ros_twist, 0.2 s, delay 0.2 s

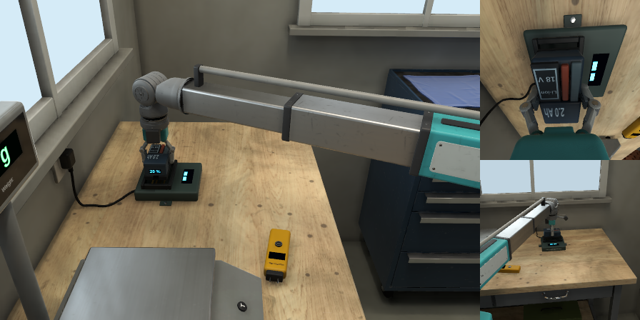R 890 -398 80, 0 0 -100, -100 -1 0, 55. Camera 689 529 629, -1 -86 -51, -100 0 1

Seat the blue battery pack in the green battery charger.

twist: {linear: {x: 0.000, y: -0.002, z: 0.000}, angular: {x: 0.00, y: 0.00, z: 0.00}}
gripper: {position: 0.045}
